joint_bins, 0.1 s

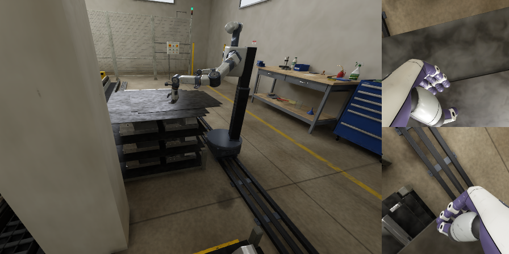R joints -8 55 2 89 -122 79 -39, 431 -513 752, 54 39 -74, -60 -44 -67, 0, tips 15 42 125, 21 52 126, 4 52 125, -12 51 122, -28 56 109. L joints 48 50 -52 73 72 -72 150, 642 358 838, 59 -55 -60, 43 -42 80, 38, tips 15 -21 125, 21 -74 125, 4 -74 126, -12 -74 122, -28 -76 109. Torso joints 712. Base. Camera 369 1781 1315, 3 -88 -47, -100 -6 4

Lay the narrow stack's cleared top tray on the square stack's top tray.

116 127 137 135 127 126 142 2 129 135 124 128 124 126 128 126 127 128 128 128 128 128 128 128 130 128 132 129 126 128 101 128 128 128 128 128 128 128 128 128 128 128 128 128 128 128 128 128 128 128
